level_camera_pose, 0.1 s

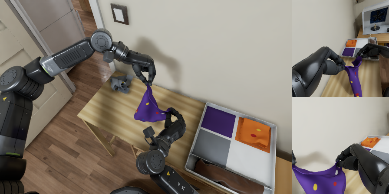R 70 559 323, -9 37 93, 98 -13 14, 0, tips 14 42 126, 24 53 126, 4 52 128, -11 43 56, -22 41 51. L -14 468 408, 22 93 -29, -97 17 -19, 0, tips 15 -41 125, 24 -50 126, 7 -48 125, -10 -43 56, -22 -41 51. Base. Camera 1613, -4 81 58, 100 5 0
R518640331491537593598487514000t500500500i500500500m500500500r500500500l500500500 L497617352522593471403517481000t500500500i500500500m500500500r500500500l500500500 B500500500

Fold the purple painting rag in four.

R519638330484544588598496521000t503521493i498491497m501488494 L496618352525593472405517473000t501483494i497510496m499507496
